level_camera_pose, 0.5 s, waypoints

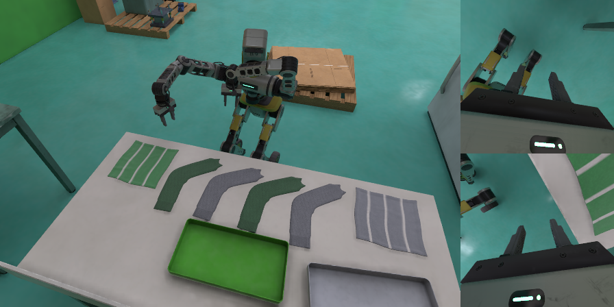R -337 926 1091, 4 100 4, -62 6 -78, 50. L -2 925 1236, -5 100 1, -100 -5 7, 50. Base. Camera 1822, 0 74 68, 100 0 0
R416731523504600504438506422050 L500731559495600501400495507050 B500500500

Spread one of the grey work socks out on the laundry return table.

R416731522504600504438506422050 B504500575
